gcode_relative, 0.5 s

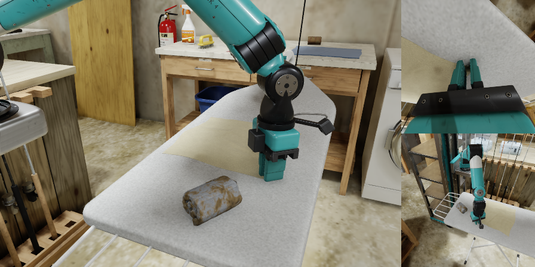R 499 -547 892, 0 0 -100, -76 -65 0, 12. Camera -63 -659 1231, 82 39 -41, 42 -91 -2

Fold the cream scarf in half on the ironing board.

G91 G1 X4.1 Y4.4 Z0.2 A-0.1 B-0.2 C0.0 S0.0
